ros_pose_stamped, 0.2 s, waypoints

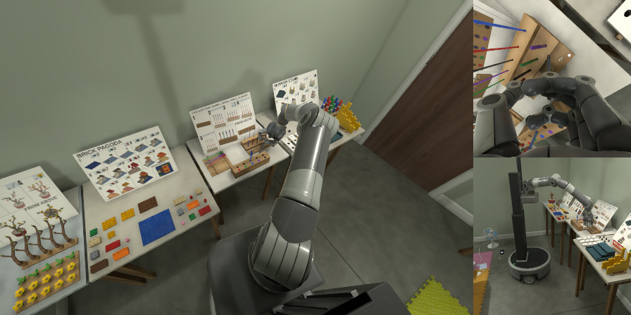R 705 -336 847, 20 21 -96, -68 -67 -29, 9, tips 0 -44 170, 30 -25 119, 0 -12 158, -30 -25 119. Base. Head -20 52. Camera 11 131 1716, 58 -21 -79, -34 -94 0
pose: {position: {x: 0.7046, y: -0.3361, z: 0.8472}, orientation: {x: -0.913, y: 0.381, z: -0.054, w: 0.136}}
gripper: {position: 0.0086}
thumb: {thumb_x: 0.0000, thumb_y: -0.0441, thumb_z: 0.1704}
index: {index_x: 0.0303, index_y: -0.0252, index_z: 0.1194}
middle: {middle_x: 0.0000, middle_y: -0.0122, middle_z: 0.1577}
ring: {ring_x: -0.0303, ring_y: -0.0252, ring_z: 0.1194}
base: {forward: 0.0000, left: 0.0000, turn_left: 0.000}
head: {pan: -0.350, tilt: 0.903}

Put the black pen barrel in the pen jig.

pose: {position: {x: 0.7048, y: -0.3361, z: 0.8451}, orientation: {x: -0.912, y: 0.380, z: -0.058, w: 0.145}}
gripper: {position: 0.0087}
thumb: {thumb_x: 0.0000, thumb_y: -0.0439, thumb_z: 0.1705}
index: {index_x: 0.0303, index_y: -0.0253, index_z: 0.1198}
middle: {middle_x: 0.0000, middle_y: -0.0122, middle_z: 0.1585}
ring: {ring_x: -0.0303, ring_y: -0.0253, ring_z: 0.1199}
